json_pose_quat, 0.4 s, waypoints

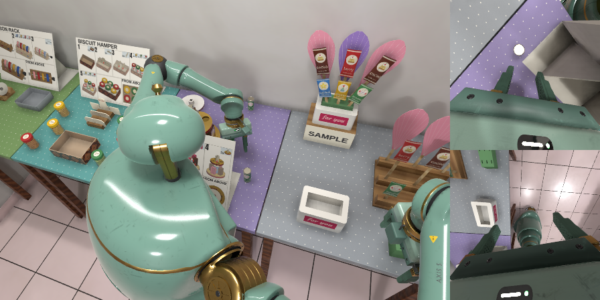R 412 -370 378, 0 0 -100, -58 -82 1, 110. L 388 206 146, -10 -27 -96, -94 33 1, 47. Base. Camera 16 -371 1049, 29 53 -79, 83 -55 -6
{"right": {"position": [0.412, -0.370, 0.378], "rotation": [0.003, 0.953, -0.302, -0.001], "gripper": 0.110}, "left": {"position": [0.388, 0.206, 0.146], "rotation": [0.122, 0.571, -0.808, 0.082], "gripper": 0.047}, "base": [0.000, 0.000, 0.000]}

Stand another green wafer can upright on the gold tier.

{"right": {"position": [0.412, -0.371, 0.378], "rotation": [0.002, 0.953, -0.302, -0.001]}, "left": {"position": [0.395, 0.150, 0.117], "rotation": [0.109, 0.541, -0.831, 0.070]}}
